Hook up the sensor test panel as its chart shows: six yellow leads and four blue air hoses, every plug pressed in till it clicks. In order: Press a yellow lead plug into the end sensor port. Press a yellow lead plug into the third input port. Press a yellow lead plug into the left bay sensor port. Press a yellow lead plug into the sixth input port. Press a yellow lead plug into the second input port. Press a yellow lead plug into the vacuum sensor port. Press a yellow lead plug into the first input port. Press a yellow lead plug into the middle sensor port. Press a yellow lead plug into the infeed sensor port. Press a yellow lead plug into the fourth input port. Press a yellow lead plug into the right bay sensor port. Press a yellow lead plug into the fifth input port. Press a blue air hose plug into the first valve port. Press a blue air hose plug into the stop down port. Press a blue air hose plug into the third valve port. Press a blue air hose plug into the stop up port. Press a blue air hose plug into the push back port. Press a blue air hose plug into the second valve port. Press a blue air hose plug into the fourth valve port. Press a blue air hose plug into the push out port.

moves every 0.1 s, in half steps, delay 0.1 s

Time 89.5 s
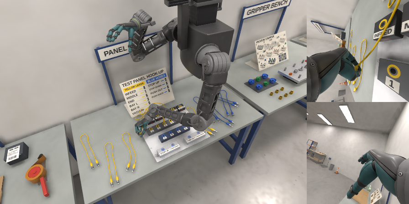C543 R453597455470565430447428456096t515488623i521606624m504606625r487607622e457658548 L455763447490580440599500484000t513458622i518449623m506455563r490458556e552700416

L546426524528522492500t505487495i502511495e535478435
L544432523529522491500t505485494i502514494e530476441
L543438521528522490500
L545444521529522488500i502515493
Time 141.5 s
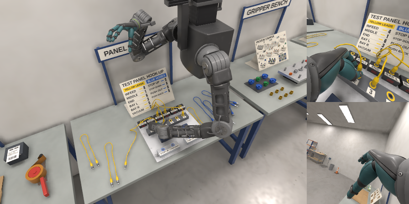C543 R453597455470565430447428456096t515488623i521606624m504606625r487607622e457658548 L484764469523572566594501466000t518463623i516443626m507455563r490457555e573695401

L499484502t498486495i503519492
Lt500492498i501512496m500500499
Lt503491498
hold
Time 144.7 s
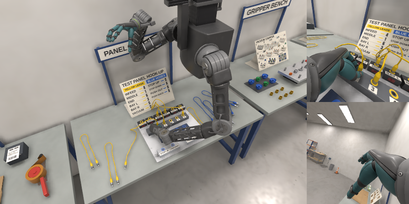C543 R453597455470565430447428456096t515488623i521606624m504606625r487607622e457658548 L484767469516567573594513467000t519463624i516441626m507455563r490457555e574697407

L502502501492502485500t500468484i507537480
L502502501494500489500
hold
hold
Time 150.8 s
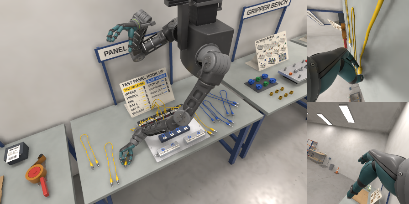C543 R453597455470565430447428456096t515488623i521606624m504606625r487607622e457658548 L429779402496558419600500496014t515474624i515432625m507457574r490460566e525694424

hold
Lt500496500i500505500
hold
Li500505500
Lt500497500i501505500
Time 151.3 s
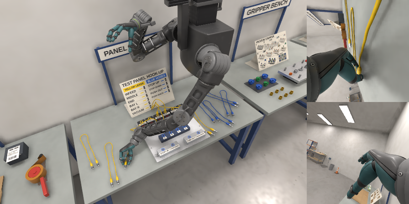C543 R453597455470565430447428456096t515488623i521606624m504606625r487607622e457658548 L429779402496558419600500496010t515471624i515436625m507457574r490460566e525694424

Lt500497500i501505500
Lt500497500i501505500
Lt499497500i500505500
Lt500499500i500503499
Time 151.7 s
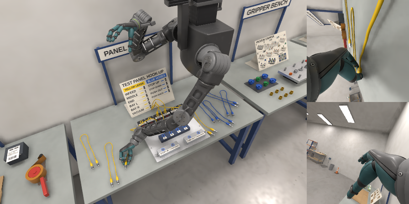C543 R453597455470565430447428456096t515488623i521606624m504606625r487607622e457658548 L429779402496558419600500496004t515468624i516441626m507457574r490460566e525694424

L501502498t501493498i501508497m500500498r500500499
Lt501491497i501509496m500500497r500500497
Lt501493498i501507498m500500497
Lt501492498i501507498m500500497r500500497
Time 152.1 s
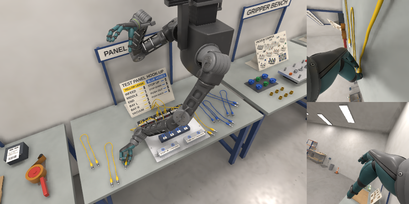C543 R453597455470565430447428456096t515488623i521606624m504606625r487607622e457658548 L429779402496558419600500496003t515468624i516442625m507457572r490460564e525694424

L500502500m500500497r500500497
Lm500500497
Lt501491498i501508498m500500497r500499497
Lt501489497i502510497m500500497
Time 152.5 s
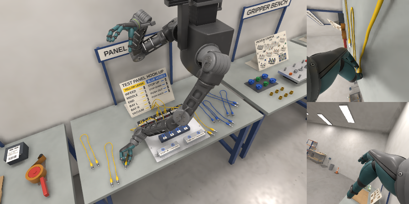C543 R453597455470565430447428456096t515488623i521606624m504606625r487607622e457658548 L429779402496558419600500496003t515468624i516443625m507456568r490459560e525693424

Lt501488496i502511496m500500497r500499497
L502500501t502484495i503515494m500500497
L503480503t503479492i504520491r500499498
L505454504t502481493i503518492m500499498
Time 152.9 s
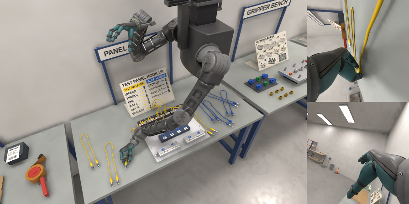C543 R453597455470565430447428456096t515488623i521606624m504606625r487607622e457658548 L429778402496558419600500496002t515467624i517443625m507456565r490458557e525694424

L512430511501496498500t502488496i502511496r500499499
L518414521503494500500t502489497i502510497r500499499
L528408535504492501500t501487496i502513495e551512475
L535414539506490500500t501485495i502516494
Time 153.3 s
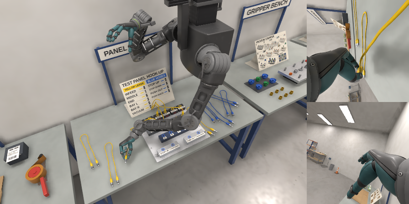C543 R453597455470565430447428456096t515488623i521606624m504606625r487607622e457658548 L432763406498560420600500498003t515467624i517442626m507455563r490457556e536697418

L524446527t502482494i503518493
Lt503480493i504519492
Lt502482494i503517493m500500499
Lt502490497i499511496
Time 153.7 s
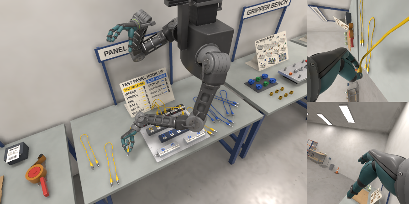C543 R453597455470565430447428456096t515488623i521606624m504606625r487607622e457658548 L437753410501562422600500502002t515466624i520443626m507455563r490457556e542698416

Lt503491498i497510496
hold
L502496504t503489497
L516466522503496500500t502485495i502514495
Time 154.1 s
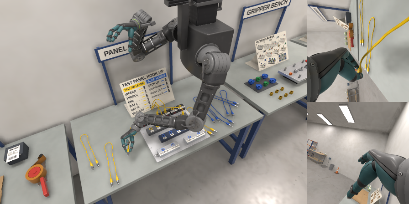C543 R453597455470565430447428456096t515488623i521606624m504606625r487607622e457658548 L436753410502562421600500502003t516467624i516443625m507455562r490457556e541698416

L534432543508490499500t501484495
L549420556513486501500t502482494i503517494
L555426561513486501500t502479493i504520492
L560442568514486502500t502476491i504524490e520506507
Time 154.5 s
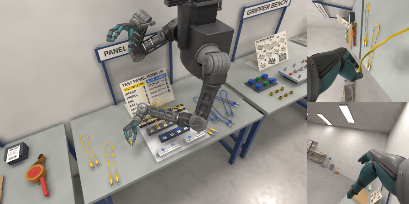C543 R453597455470565430447428456096t515488623i521606624m504606625r487607622e457658548 L444740420506567426600500509002t516466624i516443626m507455562r490457555e546700418

L565460575517484502500t503474489i503527487e518504507
L568480578519484503500t506472487i500530483e527508526
L570494585521484503500t508469485i504533481e537512543
L572500584524484503500i507532483
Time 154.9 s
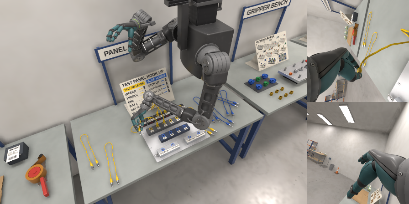C543 R453597455470565430447428456096t515488623i521606624m504606625r487607622e457658548 L461733439513578439598501521002t514466624i516443625m507455562r490457555e554702424

L572498582527484505500t507470486i506529485
L575496579529484509500t506473488i505526487
L576496577529484509500t504481493i504519492
L577498576532484509500t502485495i503515494
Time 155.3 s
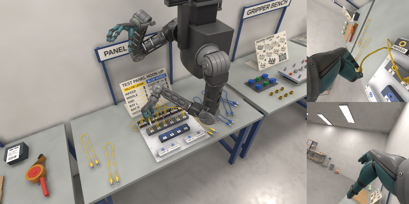C543 R453597455470565430447428456096t515488623i521606624m504606625r487607622e457658548 L477733457514590458595501532002t518466624i519443626m507455562r490457555e567703433

L575500576533484510500t501485495e568492522
L573500572534486513500i497517493
L570498569532486515500
L567498569532486515500i502516494
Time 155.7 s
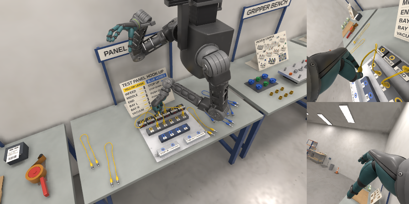C543 R453597455470565430447428456096t515488623i521606624m504606625r487607622e457658548 L490733472509598480591500541002t517466624i516443626m507455562r490457555e578701436

L564498569532488515500
L564498567532488518500
L565498565532488518500e560476486
L565500562532488518500
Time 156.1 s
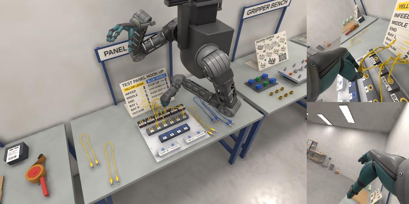C543 R453597455470565430447428456096t515488623i521606624m504606625r487607622e457658548 L504732488497600504586500550002t517466624i516442626m507455562r490457555e593697438

L562500562531488519500
L565502565530490521500e558466492
L568504568530490521500
L570512569531490522500t500485495
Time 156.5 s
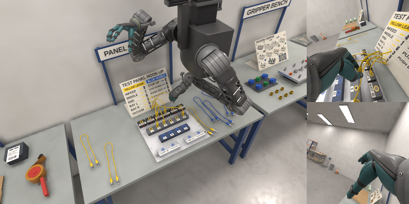C543 R453597455470565430447428456096t515488623i521606624m504606625r487607622e457658548 L517732503481595526582500557002t517466624i516442626m507455562r490457555e605691435

L568524568531490522500
L559552560528490522500
L547576546527492521500
L526588528519494514500
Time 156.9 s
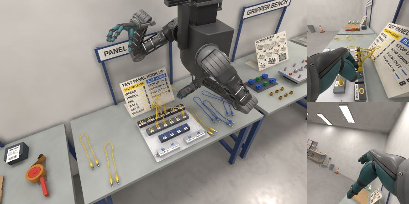C543 R453597455470565430447428456096t515488623i521606624m504606625r487607622e457658548 L530740517464583543577501563002t517466624i516442626m507455562r490457555e611687433

L512586513t500482494i504520492
L503574505t500479492i504523490
L502558501t500475490i503526488
L501538498t502476491i500525488
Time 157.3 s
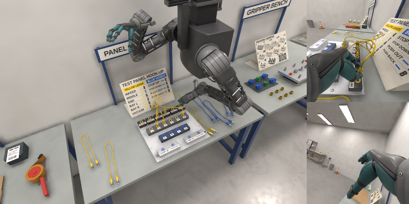C543 R453597455470565430447428456096t515488623i521606624m504606625r487607622e457658548 L533757520460578547576500565002t515466624i520443626m507455562r490457555e606690435

L498518499t504480492i501522490
Lt505486496i501516494
hold
Lt504485495
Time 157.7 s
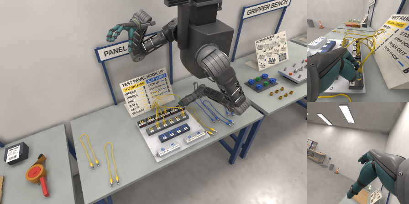C543 R453597455470565430447428456096t515488623i521606624m504606625r487607622e457658548 L533761520460578547576500565002t515466624i517443626m507455562r490457555e604691435

Li502516494
hold
hold
L501502498505500507500
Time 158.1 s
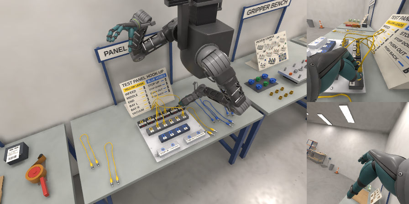C543 R453597455470565430447428456096t515488623i521606624m504606625r487607622e457658548 L533760520460578547576500565003t517467624i516443626m507455562r490457555e604691435

L501504498507500514500
L501506498
L499508502
L499512502t500485495
